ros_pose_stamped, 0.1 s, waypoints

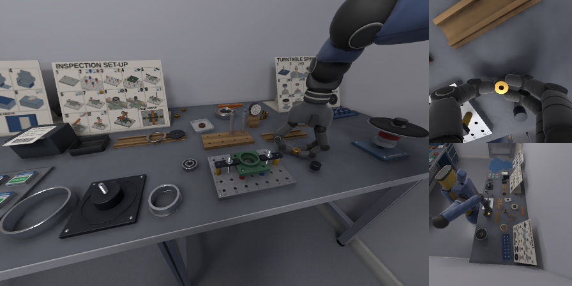R 512 -303 15, 0 0 -100, -35 -94 0, 16, tips 0 -21 158, 15 17 160, -15 17 160. Base. Head -3 34. Camera 142 -10 318, 83 -4 -56, -5 -100 0
pose: {position: {x: 0.5123, y: -0.3026, z: 0.0147}, orientation: {x: -0.984, y: 0.177, z: -0.001, w: 0.000}}
gripper: {position: 0.0157}
thumb: {thumb_x: 0.0000, thumb_y: -0.0210, thumb_z: 0.1582}
index: {index_x: 0.0152, index_y: 0.0172, index_z: 0.1601}
middle: {middle_x: -0.0152, middle_y: 0.0172, middle_z: 0.1596}
base: {forward: 0.0000, left: 0.0000, turn_left: 0.000}
head: {pan: -0.053, tilt: 0.594}

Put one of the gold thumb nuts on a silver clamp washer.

pose: {position: {x: 0.5117, y: -0.3025, z: 0.0297}, orientation: {x: -0.984, y: 0.177, z: -0.001, w: 0.000}}
gripper: {position: 0.0018}
thumb: {thumb_x: 0.0000, thumb_y: -0.0190, thumb_z: 0.1568}
index: {index_x: 0.0152, index_y: 0.0135, index_z: 0.1586}
middle: {middle_x: -0.0152, middle_y: 0.0145, middle_z: 0.1585}
